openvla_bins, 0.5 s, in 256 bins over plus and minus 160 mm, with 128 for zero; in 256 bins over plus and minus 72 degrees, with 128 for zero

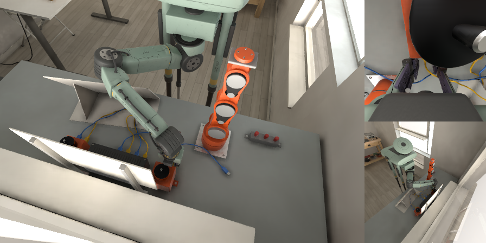R -40 166 835, 0 44 90, -96 -25 12, 30. Base. Camera 860, 3 -51 -86

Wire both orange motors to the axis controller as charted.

142 101 95 125 125 120 64 128 128 128
